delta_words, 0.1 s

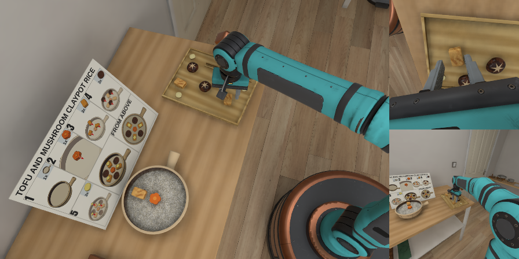R 51 841 494, -1 100 0, -99 0 15, 40. Camera 898, -7 91 40, 100 8 0

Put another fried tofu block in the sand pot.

R right 1 down 24 away 3 tipaway 0
